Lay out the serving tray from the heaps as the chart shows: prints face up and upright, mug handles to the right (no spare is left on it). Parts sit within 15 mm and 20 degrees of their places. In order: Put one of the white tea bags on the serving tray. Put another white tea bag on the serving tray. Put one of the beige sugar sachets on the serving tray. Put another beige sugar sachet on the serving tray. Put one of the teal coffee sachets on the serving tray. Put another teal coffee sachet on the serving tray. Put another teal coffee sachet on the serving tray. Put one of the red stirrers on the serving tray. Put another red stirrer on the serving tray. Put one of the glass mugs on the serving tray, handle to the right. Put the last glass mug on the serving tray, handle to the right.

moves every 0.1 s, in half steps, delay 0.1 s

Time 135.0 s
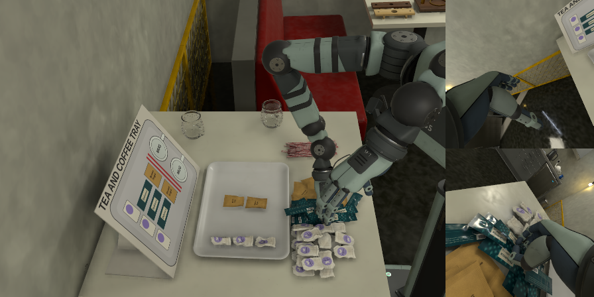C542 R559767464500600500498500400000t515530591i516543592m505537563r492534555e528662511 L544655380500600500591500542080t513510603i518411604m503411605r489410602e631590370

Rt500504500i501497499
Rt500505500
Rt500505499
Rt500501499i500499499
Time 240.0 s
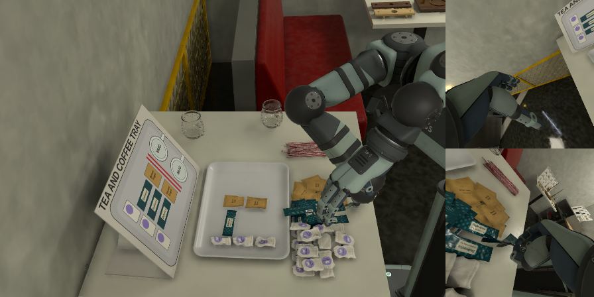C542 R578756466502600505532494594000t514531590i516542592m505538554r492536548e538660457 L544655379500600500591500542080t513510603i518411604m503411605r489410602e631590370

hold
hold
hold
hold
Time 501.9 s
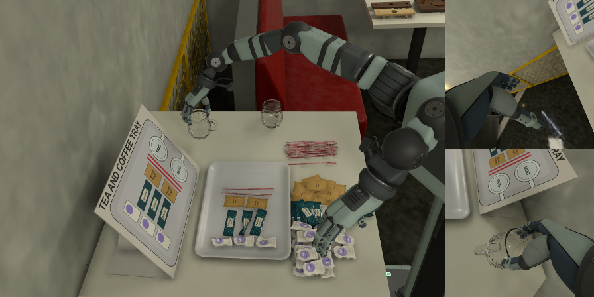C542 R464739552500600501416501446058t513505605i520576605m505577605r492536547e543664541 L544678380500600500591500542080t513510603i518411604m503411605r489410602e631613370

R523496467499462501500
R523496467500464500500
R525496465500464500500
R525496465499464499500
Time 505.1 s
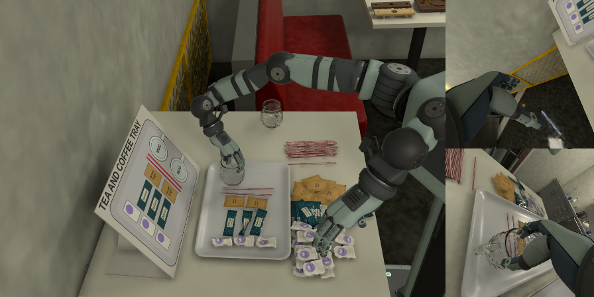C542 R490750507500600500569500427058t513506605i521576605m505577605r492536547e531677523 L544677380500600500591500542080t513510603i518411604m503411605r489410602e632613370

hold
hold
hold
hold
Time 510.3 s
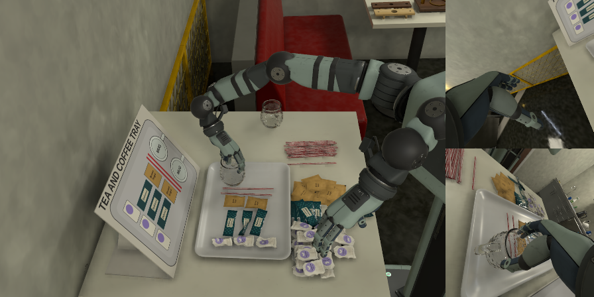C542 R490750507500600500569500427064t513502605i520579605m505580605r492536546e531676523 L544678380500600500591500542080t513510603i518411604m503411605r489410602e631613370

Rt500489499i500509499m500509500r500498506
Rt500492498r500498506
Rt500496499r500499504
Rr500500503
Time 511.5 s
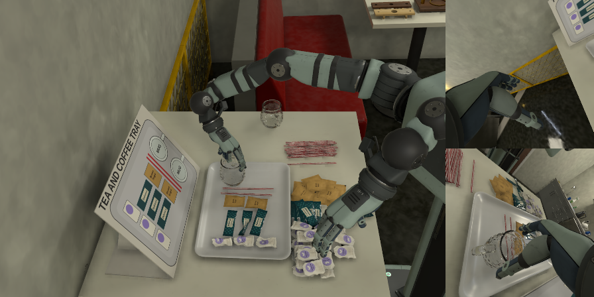C542 R490745507500600500569500427081t513489603i520589604m505589606r492534555e531674523 L544678380500600500591500542080t513510603i518411604m503411605r489410602e631613370

R508434506500506500500
R512450513500512500500
R516468520500522500500
R516482526500532500500e517460512
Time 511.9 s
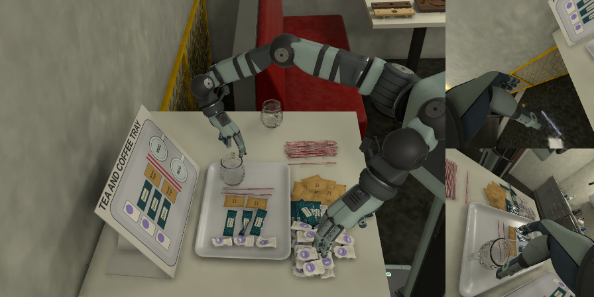C542 R492733509500600500564500423081t513489603i520589604m505589606r492534555e534665526 L544678380500600500591500542080t513510603i518411604m503411605r489410602e631613370

R518492527500536500500e517454509
R519496529500538500500e518458508
R520498530500538500500
R520498533500538500500
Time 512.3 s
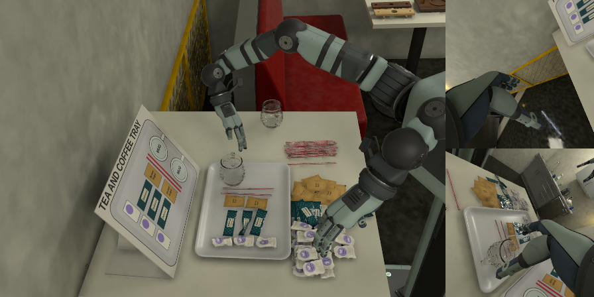C542 R495731516500600500540500408081t513489603i520589604m505589606r492534555e538655528 L544678380500600500591500542080t513510603i518411604m503411605r489410602e631613370

R520496533500536500500
R522496532500536500500
R522498532500538500500
R519498532500538500500
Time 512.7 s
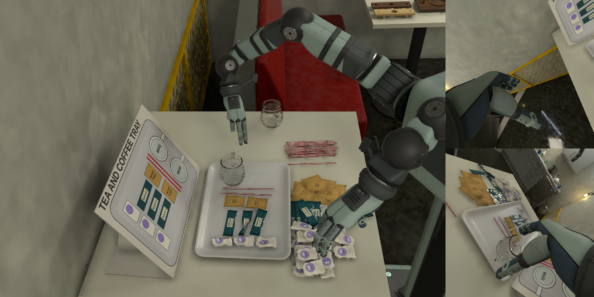C542 R499731523500600500513500401081t513489603i520589604m505589606r492534555e542648529 L544677380500600500591500542080t513510603i518411604m503411605r489410602e631613370

R519496532501536501500
R520496533501536501500
R519496532500538500500
R520498530500538500500
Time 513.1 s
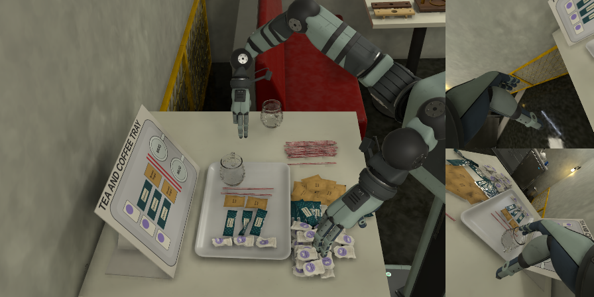C542 R503731530500600500484500401081t513489603i520589604m505589606r492534555e546643531 L544678380500600500591500542080t513510603i518411604m503411605r489410602e631613370

R522498532500536500500
R519496532500536500500
R519496532500538500500
R522496532501538499500
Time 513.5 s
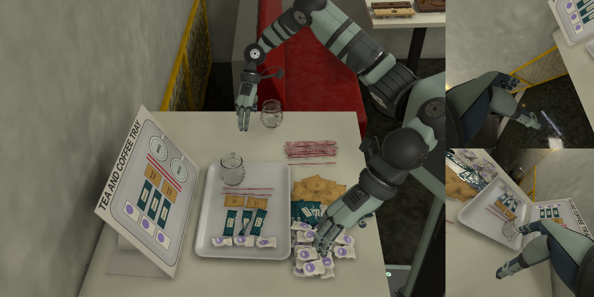C542 R506731538500600500457500410081t513489603i520589604m505589606r492534555e550639532 L544678380500600500591500542080t513510603i518411604m503411605r489410602e631613370

R520496530500536500500
R519496532500536500500
R520498533500538500500e507490499
R520498533501538501500e507490499
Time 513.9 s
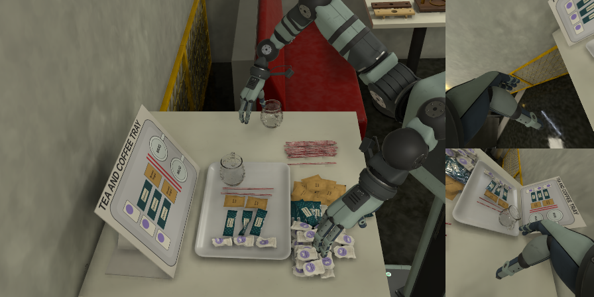C542 R511730545500600500433500426081t513489603i520589604m505589606r492534555e554635533 L544677380500600500591500542080t513510603i518411604m503411605r489410602e631613370

R519498532501536501500
R519496532500536500500
R520498530500538500500e499494493
R520498530500538500500e490498487
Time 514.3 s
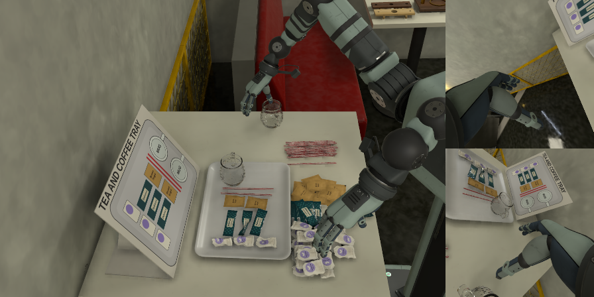C542 R514730552500600500415500448081t513489603i520589604m505589606r492534555e556633533 L544678380500600500591500542080t513510603i518411604m503411605r489410602e631613370

R519498532500536500500
R518498533500536500500
R519496534500538500500
R520496533500538500500
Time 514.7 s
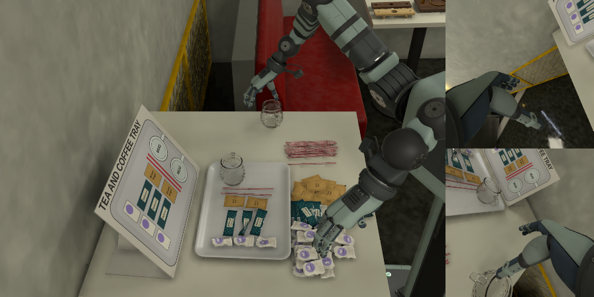C542 R518730559500600500403500474081t513489603i520589604m505589606r492534555e556632532 L544678380500600500591500542080t513510603i518411604m503411605r489410602e631613370

R520496530500536500500
R520498530503536500500e495498489
R519498532503538500500e489500486
R519498532500538500500e493500490
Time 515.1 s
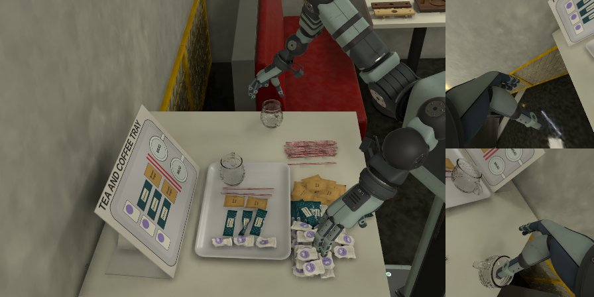C542 R522730566500600500400500502081t513489603i520589604m505589606r492534555e556630531 L544677380500600500591500542080t513510603i518411604m503411605r489410602e631613370

R519498532500538500500
R518500530500536500500
R516508526500532500500
R515520522500524500500
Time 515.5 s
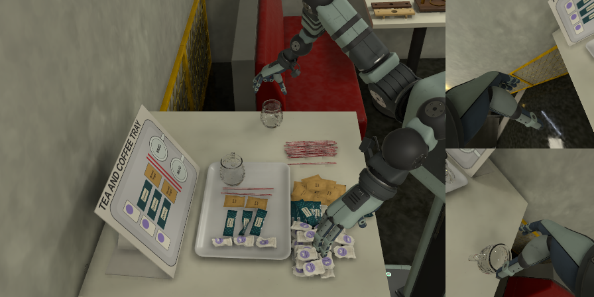C542 R526730573500600500404500530081t513489603i520589604m505589606r492534555e555630529 L544678380500600500591500542080t513510603i518411604m503411605r489410602e631613370

R510530513500514500500
R506536506
R504528502
R503514497
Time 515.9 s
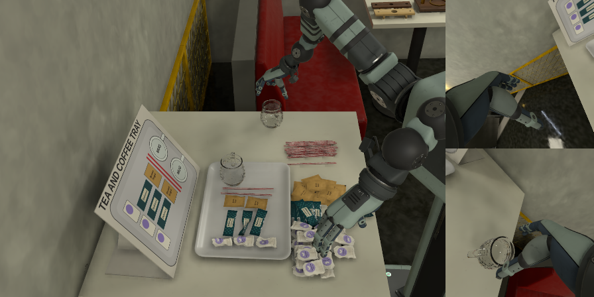C542 R527737576500600500408501538081t513489603i520589604m505589606r492534555e554634532 L544678380500600500591500542080t513510603i518411604m503411605r489410602e631613370

R503504497
hold
R504500499
R503500500
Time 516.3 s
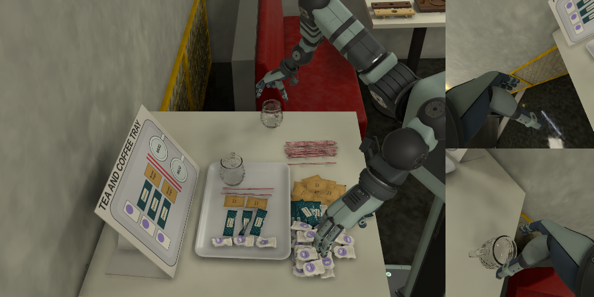C542 R527739576500600500408500538081t513489603i520589604m505589606r492534555e553635533 L544678380500600500591500542080t513510603i518411604m503411605r489410602e631613370

hold
hold
hold
hold
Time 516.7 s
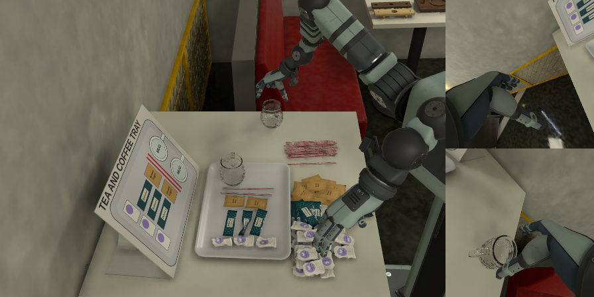C542 R527739576500600500408500538081t513489603i520589604m505589606r492534555e553635533 L544678380500600500591500542080t513510603i518411604m503411605r489410602e631613370

hold
hold
hold
hold
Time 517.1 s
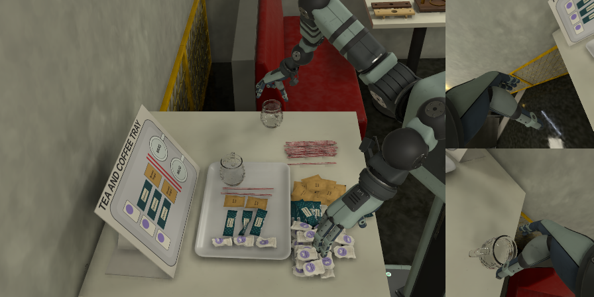C542 R527739576500600500407500538081t513489603i520589604m505589606r492534555e553635533 L544678380500600500591500542080t513510603i518411604m503411605r489410602e631613370

hold
hold
hold
hold
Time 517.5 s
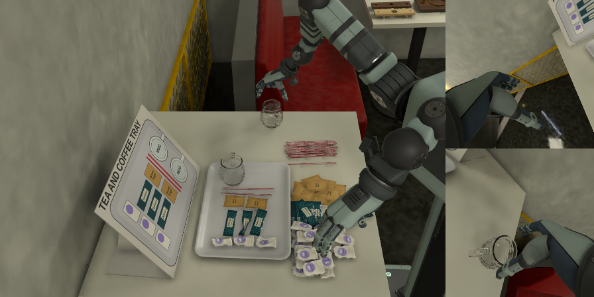C542 R527739576500600500407500538081t513489603i520589604m505589606r492534555e553635533 L544678380500600500591500542080t513510603i518411604m503411605r489410602e631613370

hold
R501500499
R503514500501496501500
R506530503501494501500
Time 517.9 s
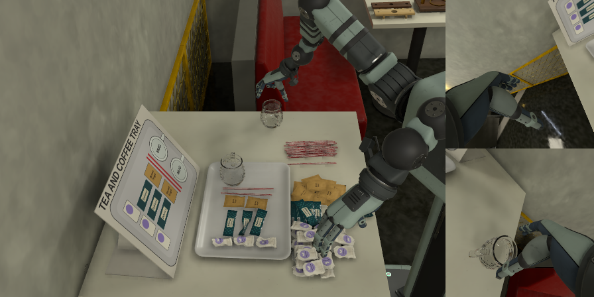C542 R527739576500600500407500538081t513489603i520589604m505589606r492534555e553635533 L544678380500600500591500542080t513510603i518411604m503411605r489410602e631613370

R504538504500494500500
R501538501
R503536500
R503530497
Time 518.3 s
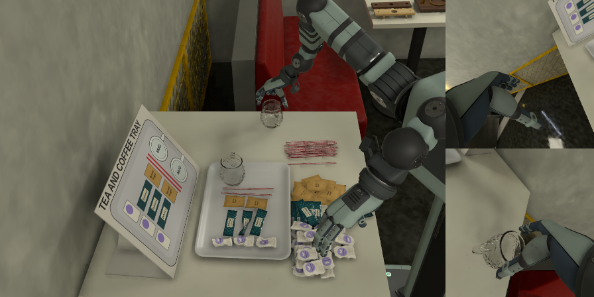C542 R527748576500600500406500534081t513489603i520589604m505589606r492534555e553641539 L544677380500600500591500542080t513510603i518411604m503411605r489410602e631613370

R503518497
hold
hold
Rt500502501i500498501m500499500
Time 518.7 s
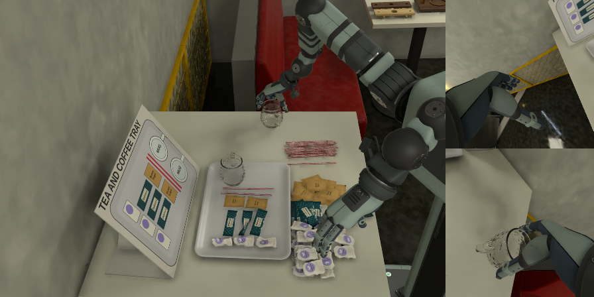C542 R527751576500600500406500534081t513489603i520589604m505589606r492534555e552644541 L544678380500600500591500542080t513510603i518411604m503411605r489410602e631613370

Rt500505501i500495501m500495500
hold
Rt500504501i500495501m500496500
Rt500506500i500495500m500496500
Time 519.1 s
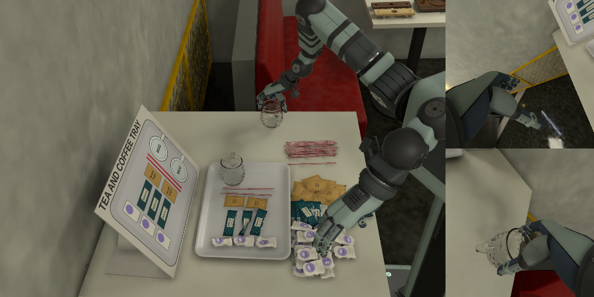C542 R527751576500600500406500534078t513494604i520584605m505585606r492534555e552644541 L544678380500600500591500542080t513510603i518411604m503411605r489410602e631613370

Rt500506500m500496500
Ri500497500m500496500
Rt500505500i500496500m500496500
Rt500506500i500496500m500496500
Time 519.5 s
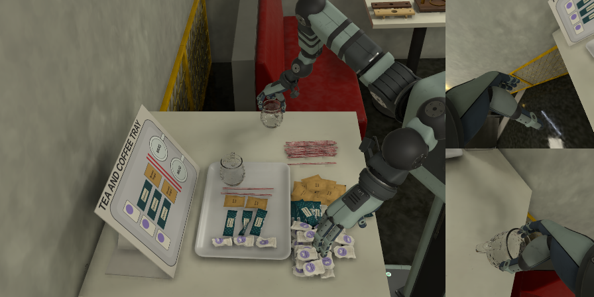C542 R527751576500600500406500534068t513500604i520580606m505581605r492534555e552644541 L544678380500600500591500542080t513510603i518411604m503411605r489410602e631613370

Rt500506500i500501500m500495500
Rt500506500m500495500
Rt500504500i500498500m500499500
Rt500513500i499492500m500494499r500500498
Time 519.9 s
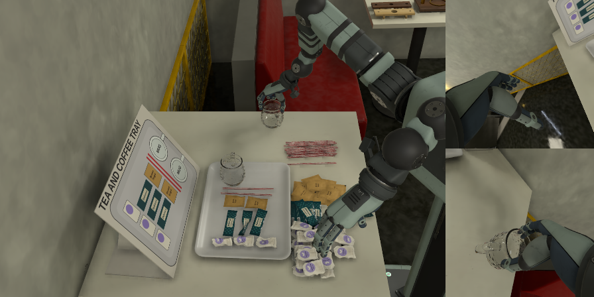C542 R527751576500600500406500534063t513504604i520580606m505578606r492534555e552644541 L544678380500600500591500542080t513510603i518411604m503411605r489410602e631613370

Rt500522498i499487500m500490499
R503496500t501524498m500488499r500500497
R503486500t501525497i499488500m500487499
R501474499i499487500r500500498
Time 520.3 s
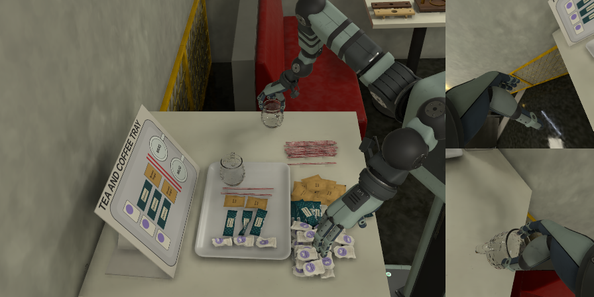C542 R527751576500600500406500534059t513506605i520576605m505577605r492534553e552644541 L544678380500600500591500542080t513510603i518411604m503411605r489410602e631613370

R501458499r500500498
R503450497r500500498
R504452499
R503460500r500500498
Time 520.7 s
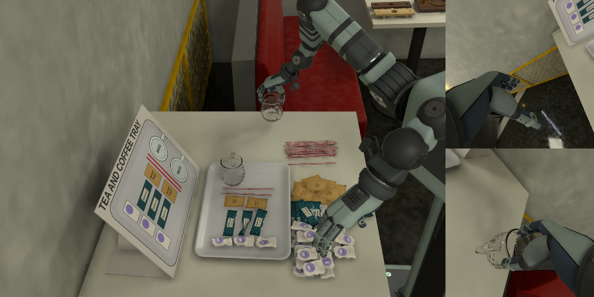C542 R527742576500600500406500534058t513506605i520576605m505577605r492534551e553639537 L544678380500600500591500542080t513510603i518411604m503411605r489410602e631613370

R503476500
hold
Rr500501498
hold
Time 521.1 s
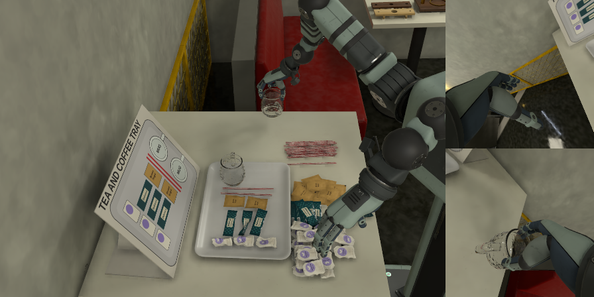C542 R527739576500600500406500535058t513506605i520576605m505577605r492534549e553636534 L544677380500600500591500542080t513510603i518411604m503411605r489410602e631613370

hold
hold
Rr500501499
hold
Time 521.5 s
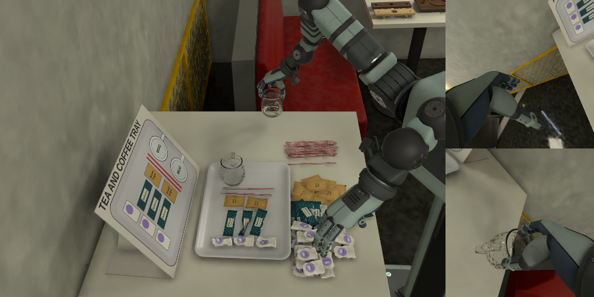C542 R527739576500600500406500534058t513506605i520576605m505577605r492535547e553636534 L544678380500600500591500542080t513510603i518411604m503411605r489410602e631613370

hold
hold
hold
hold
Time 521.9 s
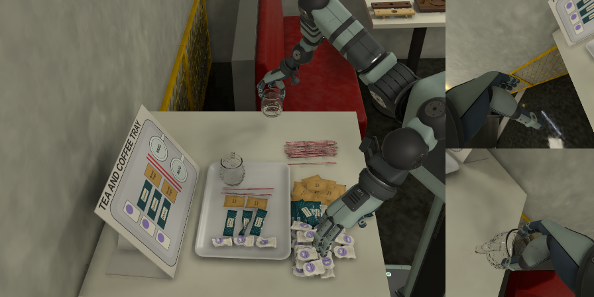C542 R527739576500600500406500534058t513506605i520576605m505577605r492536547e553636534 L544678380500600500591500542080t513510603i518411604m503411605r489410602e631613370

hold
hold
hold
R501496499
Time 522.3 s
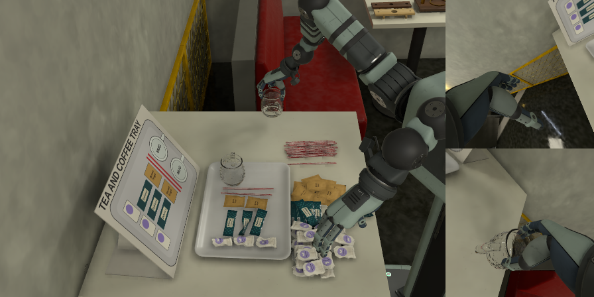C542 R527739576500600500406500534058t513506605i520576605m505577605r492536547e553636534 L544678380500600500591500542080t513510603i518411604m503411605r489410602e631613370

R500496489500488500500
R499496476500476500500
R498498469500468500500
R498498466500464500500
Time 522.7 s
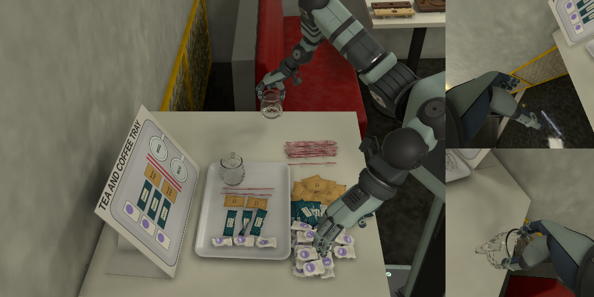C542 R527739573501600500403500523058t513506605i520576605m505577605r492536547e554636535 L544678380500600500591500542080t513510603i518411604m503411605r489410602e631613370

R497498465500464500500
R498498463500464500500
R498496463499462501500
R497496465499462501500
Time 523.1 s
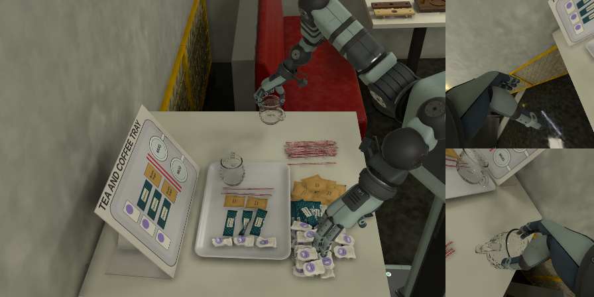C542 R525739565500600500400501495058t513506605i520576605m505577605r492536547e554637535 L544678380500600500591500542080t513510603i518411604m503411605r489410602e631613370

R498498466500462500500
R498498466500462500500
R498496466500464500500
R497496465500464500500
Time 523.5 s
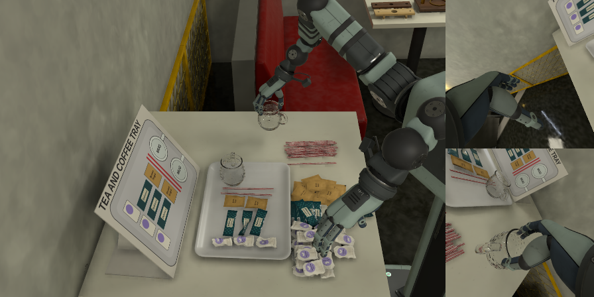C542 R524739558500600500406500467058t513506605i520576605m505577605r492536547e553638536 L544678380500600500591500542080t513510603i518411604m503411605r489410602e631613370

R498496463500462500500
R498496463499462501500
R497496465500464500500
R497496465500464500500
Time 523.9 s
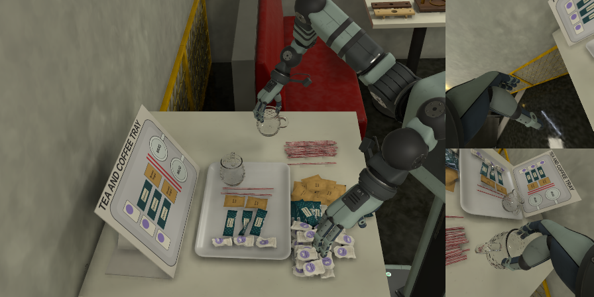C542 R523739550500600500419500442058t513506605i520576605m505577605r492536547e551639535 L544678380500600500591500542080t513510603i518411604m503411605r489410602e631613370

R498496466500462500500
R498498466500462500500
R498498466500464500500
R499496465500464500500
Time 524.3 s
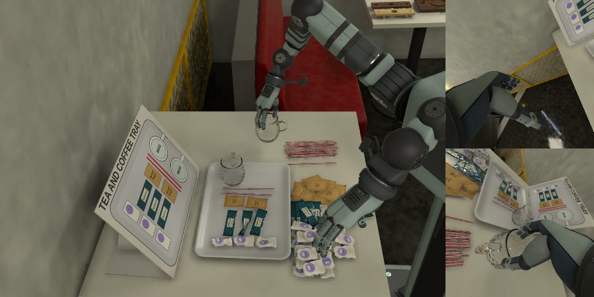C542 R521739543500600501439501421058t513506605i520576605m505577605r492536547e549640532 L544678380500600500591500542080t513510603i518411604m503411605r489410602e631613370

R498496463500462500500
R497498465499462501500
R497498465499464499500
R498496466500464500500
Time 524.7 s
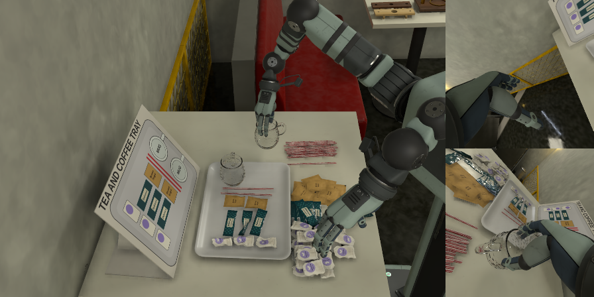C542 R520739535500600500463500407058t513506605i520576605m505577605r492536547e546641529 L544678380500600500591500542080t513510603i518411604m503411605r489410602e631613370

R498496466500464500500e496498490
R497496465500462500500e499496493
R497496465500462500500e492500486
R499496465500464500500
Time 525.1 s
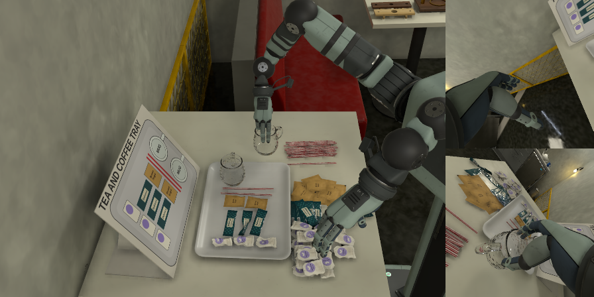C542 R519739528500600500491500400058t513506605i520576605m505577605r492536547e544641526 L544677380500600500591500542080t513510603i518411604m503411605r489410602e631613370

R498498466500464500500
R497498465500462500500
R497498465500462500500
R499496465500464500500
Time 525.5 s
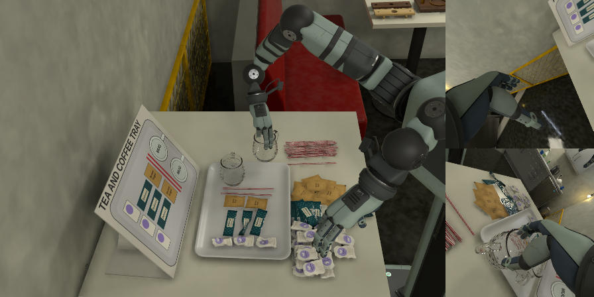C542 R518739520500600500520500402058t513506605i520576605m505577605r492536547e540642520 L544678380500600500591500542080t513510603i518411604m503411605r489410602e631613370

R499496465500464500500
R499498465499462501500
R498498466499462501500e494504476
R497498467500464500500e495502477
